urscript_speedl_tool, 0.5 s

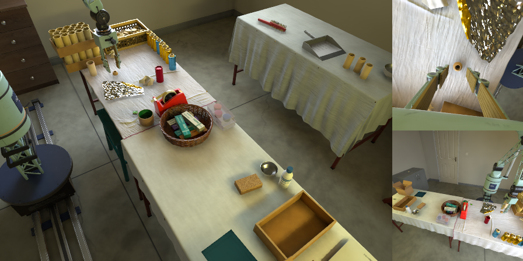R -541 1000 1540, 0 100 0, -73 1 -68, 60. Base. Camera 1055, 0 72 69, 100 -1 0

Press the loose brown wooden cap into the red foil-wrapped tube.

speedl(in_tool([-0.002, 0.004, 0.044, 0.00, 0.00, 0.00]), a=5)
rq_move(168)
set_base([0.000, 0.000, 0.000])
